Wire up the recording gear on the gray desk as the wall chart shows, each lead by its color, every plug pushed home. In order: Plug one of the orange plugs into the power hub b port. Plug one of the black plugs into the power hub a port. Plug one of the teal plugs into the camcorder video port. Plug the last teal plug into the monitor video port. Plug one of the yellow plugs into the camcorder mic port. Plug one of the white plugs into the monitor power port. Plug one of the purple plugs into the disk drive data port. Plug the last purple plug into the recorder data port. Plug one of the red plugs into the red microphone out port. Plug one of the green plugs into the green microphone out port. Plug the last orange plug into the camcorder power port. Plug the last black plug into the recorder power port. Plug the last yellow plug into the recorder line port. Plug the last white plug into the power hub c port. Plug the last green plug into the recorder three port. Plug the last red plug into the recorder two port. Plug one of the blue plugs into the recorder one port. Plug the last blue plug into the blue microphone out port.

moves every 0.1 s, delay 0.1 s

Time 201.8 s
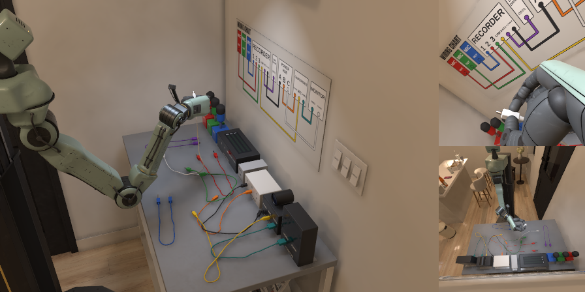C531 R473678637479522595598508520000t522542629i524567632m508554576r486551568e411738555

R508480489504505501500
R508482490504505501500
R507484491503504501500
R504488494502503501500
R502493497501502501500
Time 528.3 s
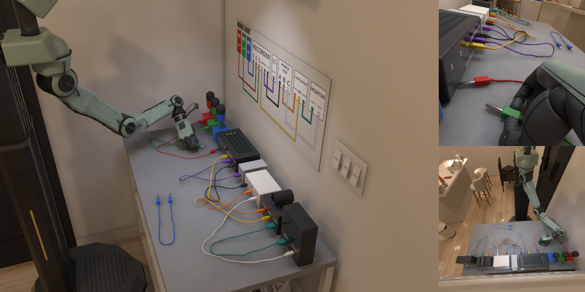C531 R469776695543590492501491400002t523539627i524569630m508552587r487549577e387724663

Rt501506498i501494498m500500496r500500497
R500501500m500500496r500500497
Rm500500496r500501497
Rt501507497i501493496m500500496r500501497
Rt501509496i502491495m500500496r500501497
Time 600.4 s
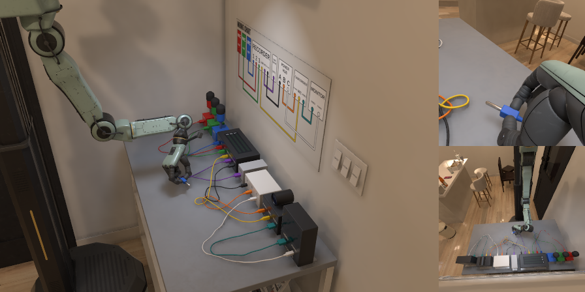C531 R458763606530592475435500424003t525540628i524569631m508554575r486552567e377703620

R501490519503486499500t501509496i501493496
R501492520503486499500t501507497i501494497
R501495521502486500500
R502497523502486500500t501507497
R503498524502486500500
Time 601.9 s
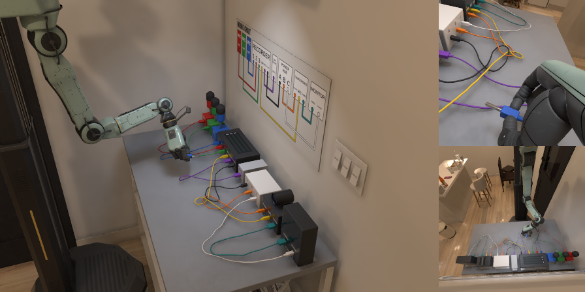C531 R461758645535593513508511401003t524540628i524569631m508554575r486552567e363707621

hold
R500500501
R500500500501500499500
hold
R500500500500500500500
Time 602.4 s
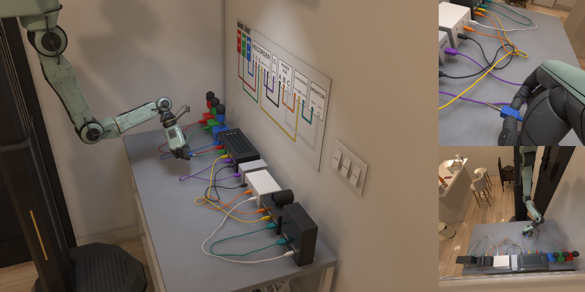C531 R462757646535593515511512401003t524540628i524569631m508554575r486552567e362707621

hold
R500499500
Re500504500
Re501509500
Re501512501
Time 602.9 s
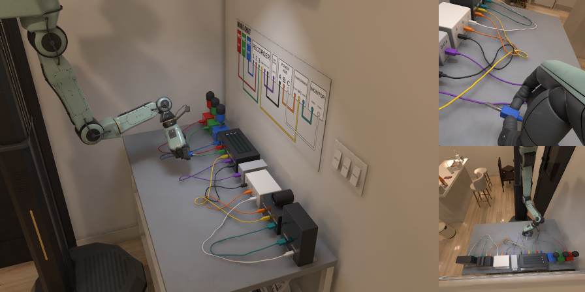C531 R462757646535593515511512401003t524540628i524569631m508554575r486552567e362708621

Re502514501
Re502516501
R500499500e503517502
Re503518502
Re504519502
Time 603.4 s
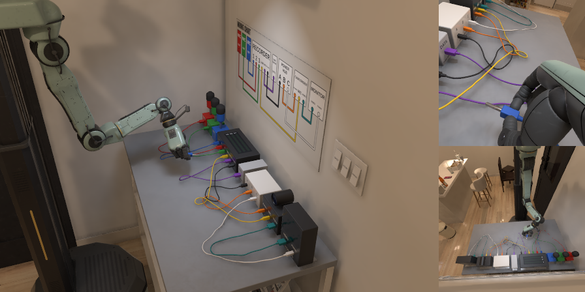C531 R462757646534593515511512401003t524540628i524569631m508554575r486552567e363716621

Re504519503
Re505519503
Re505518503
R500501500t499507497i501493496e504515503
Re504513503
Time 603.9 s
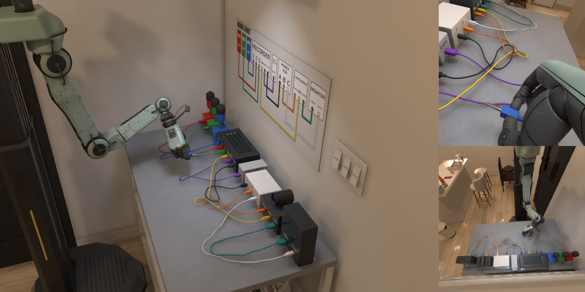C531 R462757646535593515511512401003t524540628i524569631m508554575r486552567e365726623

Re504511502
hold
R500501500e502505501
hold
hold
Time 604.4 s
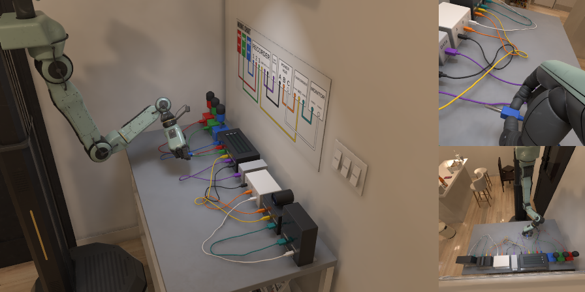C531 R462757646534593515511512401003t522540628i524569631m508554575r486552567e366732624

hold
hold
R500500503
R500500507
R500500513501499501500
R499500519502499501500
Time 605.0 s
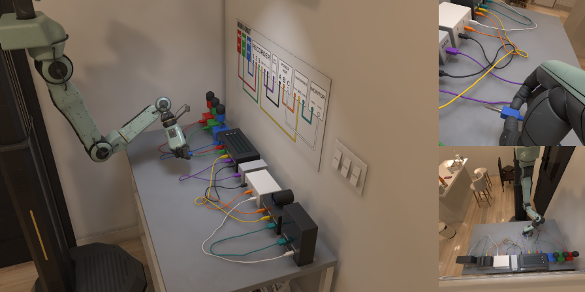C531 R462757647535593515511512401003t522540628i524569631m508554575r486552567e367732624

R499500524502499501500
R500500527502498501500
R500500528502498501500
R500499528502499501500
R500500527502499501500
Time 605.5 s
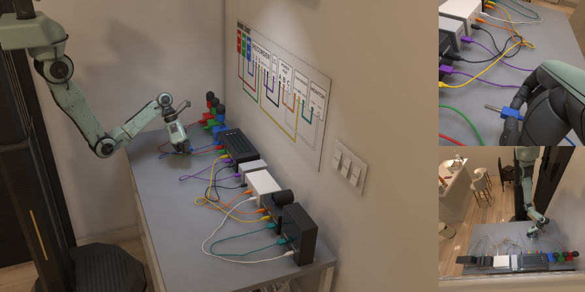C531 R462757660533593519513515402003t522540628i524569631m508554575r486552567e371730630

R500499527503498501500
R499499527503498501500
R500499527
R500500527502498501500
R500499527503498501500
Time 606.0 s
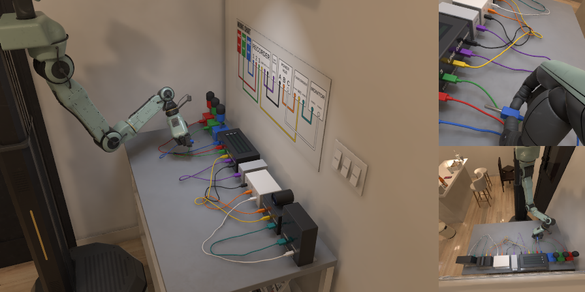C531 R461757677531592523515519403003t522540628i524569631m508554575r486552567e375727637

R501501527503499501500
R504503526503500501500
R507507525503502501500t502507497i502492495
R508510524502503501500t502509497i502490495
R509511523502504501500t502510496i502489494
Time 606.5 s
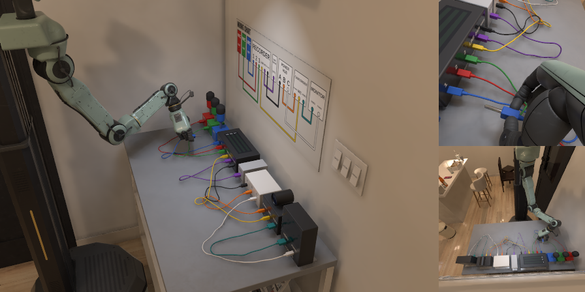C531 R463759692529592527515524404003t522540628i524569631m508554575r486552567e380722646

R510511523503504501500t501512495i502487493
R511511522503504501500t502514494i503486492
R511512520503503501500t502516493i503484491
R512512515
R512511510501501500500t502516493i501483490
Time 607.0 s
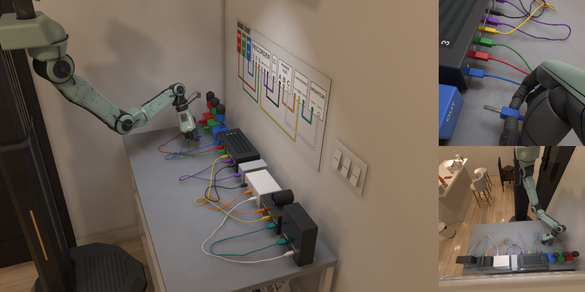C531 R469765704530591529507528404002t523540628i525569631m508554575r486552567e387715655

R510507506
R507504503
R503502500t504515493i502484490
Rt504511495i503488493
R500500500t503507497i500491495
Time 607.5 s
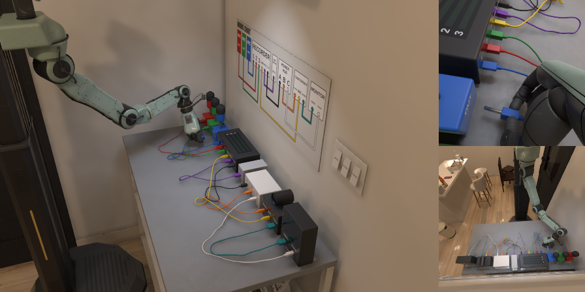C531 R474769708530591529506529404002t522541629i526569632m508554575r486552567e391711658

Ri497491494
Ri499491495
Ri501492495
hold
hold
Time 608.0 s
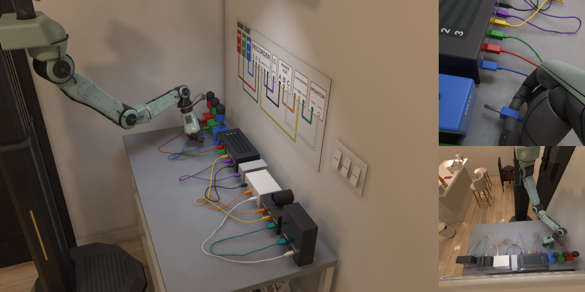C531 R474770708530591530506529405003t523540629i524568631m508554575r486552567e391711658

R500500500500499499500
R501500500499498499500
R501500500498497498500
R502499500498496497500
R502500500498496497500
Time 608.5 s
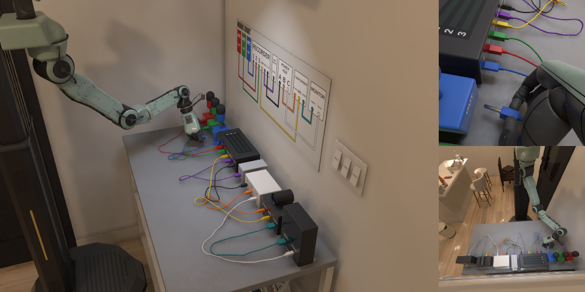C531 R474769708530591529508528404003t523540629i525569631m508554575r486552567e390711658

R502500500497495496500
R502500500497494496500
R502500500497494496500
R503499500497494496500
R503499500497495496500
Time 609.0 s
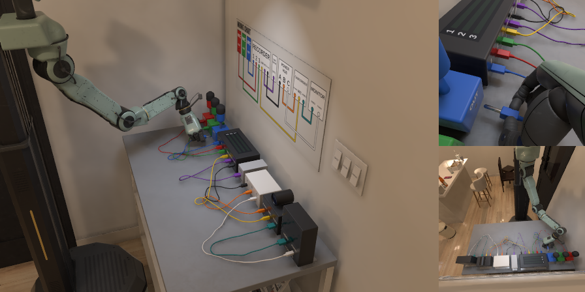C531 R476769708534590528521521405003t523540629i525569631m508554575r486552567e388713657

R502500500497495496500
R502501500497495496500
R501500500498497497500
R501500500499498498500
hold
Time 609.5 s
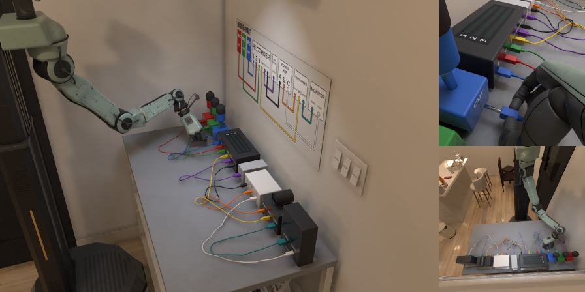C531 R477769708537589526531515406003t523540629i525569631m508554575r486552567e386715656

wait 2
R500499500
R501499501
R502499502
R502500501
R502500501
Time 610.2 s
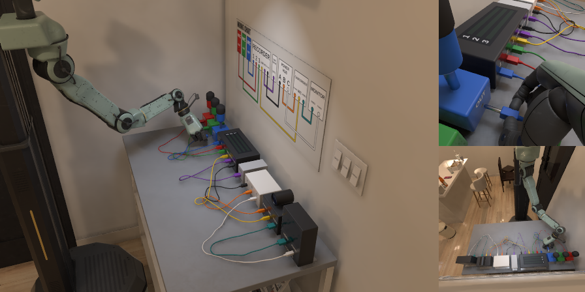C531 R478769708538589526532514406003t523540629i525569631m508554575r486552567e386715656

R503499501
R503499501
R502500500
R502500500
R503500501
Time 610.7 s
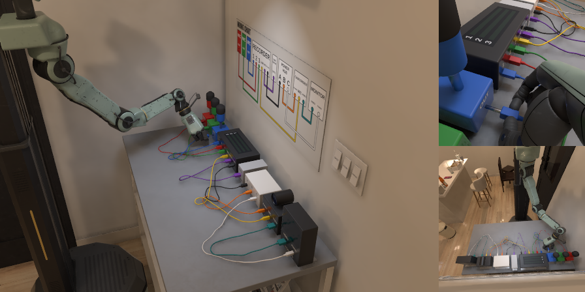C531 R479769709538589526532514406003t523540629i525569631m508554575r486552567e387714657

R503500501
R503500501
hold
R502499500
R503499500
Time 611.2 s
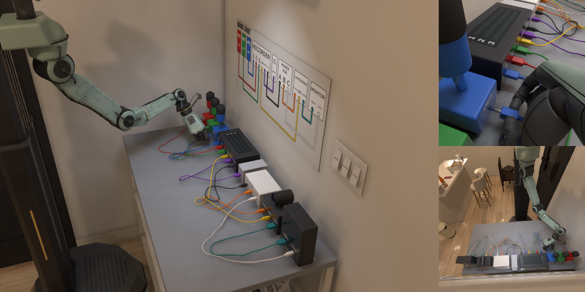C531 R480769709538589526532514406003t523540629i525569631m508554575r486552567e388713658

R503500501
R503500501t502509497
R503500501t502511496i501490494
R500500500t503512495i502488493
Rt503514494i503487492
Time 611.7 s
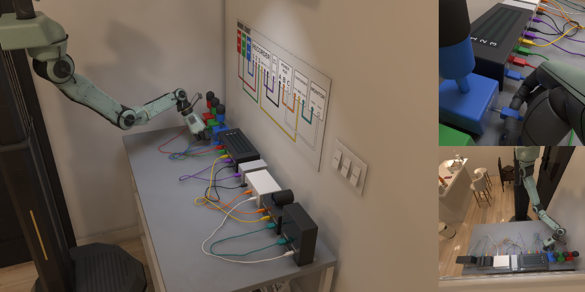C531 R481769710538589526532514406003t523540629i525569631m508554575r486552567e389712658

hold
hold
Ri500486492
hold
Rt502513494i502487492
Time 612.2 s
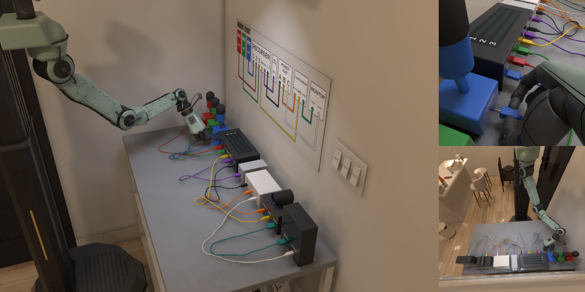C531 R481769710538589526532514406002t523540629i525569631m508554575r486552567e389712658

Rt502509496i502490495
R501500500t502508497i502492496
R502499500t501508497i501492495
R502499500i501491495
R503500501t502510496i502489494
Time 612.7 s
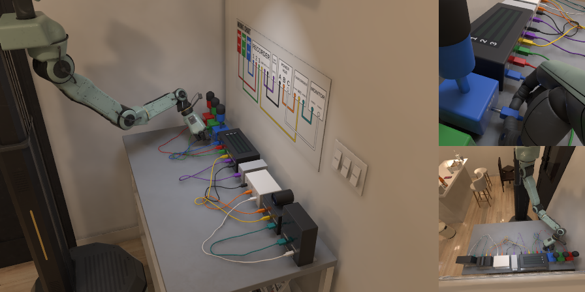C531 R481769710538589526532514406003t523540629i525569631m508554575r486552567e389712658

R503500501t502512495i502488493
R503500501t502514494i502486492
R503500501t502515493i502485491
R503500501t504517492i504483490
R503500501t503517492
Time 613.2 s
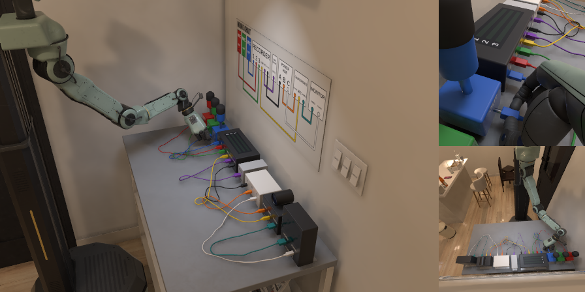C531 R482769710538589526532514406003t523540629i524569631m508554575r486552567e390711659

R504499502
R504499502
R505499502
R505500502
R505500502
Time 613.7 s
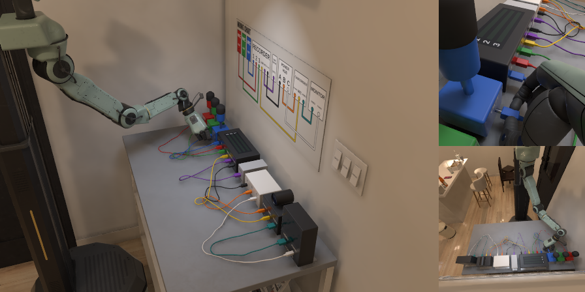C531 R483769710538589526532514406002t522540629i524569631m508554575r486552567e390710660

R506499502
R506499503
R506500503
R506500502
R505499502
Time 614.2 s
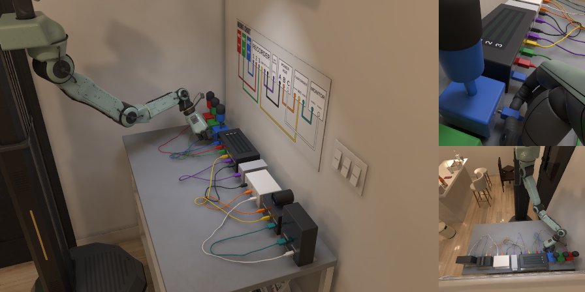C531 R484769711538589526532514406002t522540629i524569631m508554575r486552567e391709660

R505500502
R506500502
hold
R506499503
R506499503
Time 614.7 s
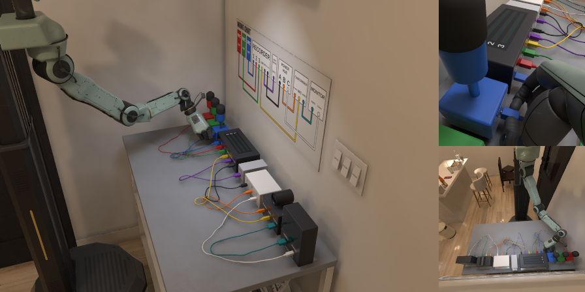C531 R485769711538589526532514406002t522540629i524569631m508554575r486552567e392708661

R506500502
R506500503
hold
hold
R505500502
R503500501
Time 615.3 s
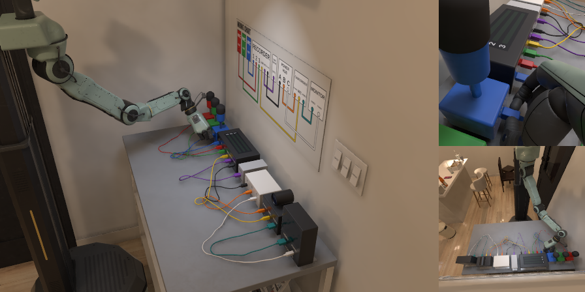C531 R486769711538589526531514406002t521540629i524569631m508554575r486552567e393707661

R502500501
R500500500
R499500500
R498500499
Rt504515493i503485491
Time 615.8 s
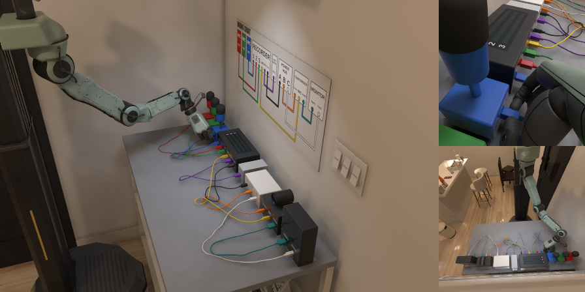C531 R486769711538589526532514406002t522540629i524569631m508554575r486552567e392708661

Rt504513494i503487492
Rt503515493i503486491
Rt503516492i503484490
Rt502515493i502486491
Rt502514494
Rt502511495i501489493
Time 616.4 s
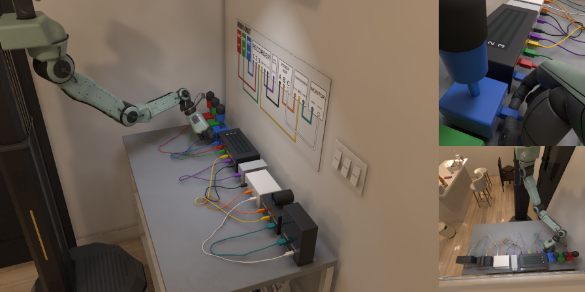C531 R485769711538589526532514406002t524540629i526569631m508554575r486552567e392709660

Rt503513494i503487493
Rt502511495i502490494
Rt500504498i500496498
Rt499500500i499500500
Rt500499500i500501500
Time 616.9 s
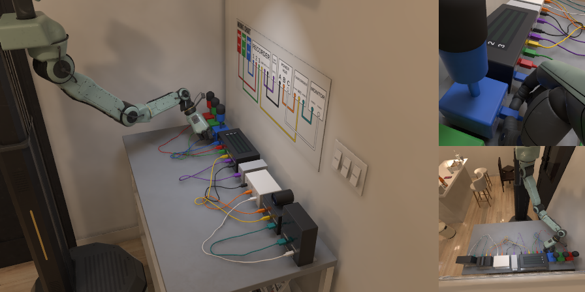C531 R485769711538589526532514406003t523540629i524569631m508554575r486552567e392709661

Rt500499500i500501500
Rt500499500i500501500
Rt500497500i499503500
Rt500493499i499509499m500499504r500498504
Rt499494500i499507499m500498508r500498506
Rt499498499m500498509r500499506
